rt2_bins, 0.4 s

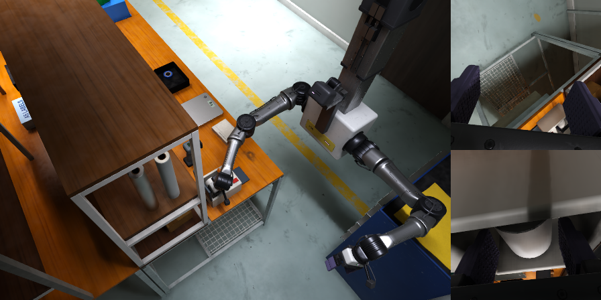R 685 -116 83, 1 -38 -92, 100 1 0, 68. L 539 536 297, 52 -11 -84, 70 -50 50, 94. Base. Camera 1068 502 1566, -31 -44 -84, -82 57 1

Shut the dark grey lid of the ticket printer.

0 131 128 188 140 109 131 217 128 128 128 128 128 128 0 128 128 128
